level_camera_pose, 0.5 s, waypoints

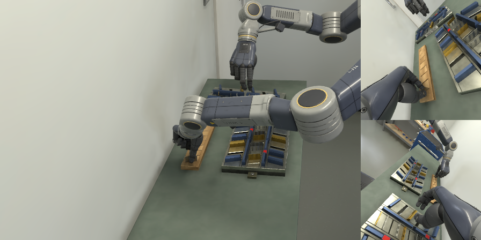R 172 657 1517, 0 100 0, -33 0 -94, 16, tips 15 31 125, 24 62 125, 6 62 125, -10 40 66, -22 39 60. L -25 729 1209, -15 99 7, 4 8 -100, 0, tips 15 -40 125, 16 -55 126, 6 -43 74, -10 -40 66, -21 -39 59. Base. Camera 759, -4 45 89, 100 8 0
R543664629500600500467500406016t500500500i500500500m500500500r500500500l500500500 L494682552485599507504508400000t500500500i500500500m500500500r500500500l500500500 B500500500

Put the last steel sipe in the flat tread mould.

L494676552t501487495i502512495m500500495r500500495l500500497
